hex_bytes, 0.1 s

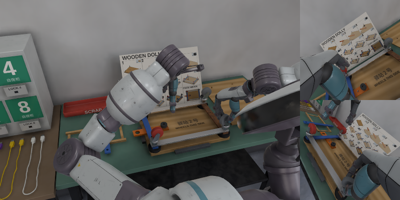R 297 646 795, 0 100 0, -67 0 74, 19, tips 22 36 153, 30 75 154, 6 75 154. L 55 559 816, 0 100 0, 25 0 -97, 119, tips 21 14 152, 30 -130 154, 6 -130 154. Base. Camera 771, -1 57 82, 100 3 0

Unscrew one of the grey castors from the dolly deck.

7F47F87FF8058056FEF7F800800800800800800800800800800800800800800800000800800800800800800800800800800800800
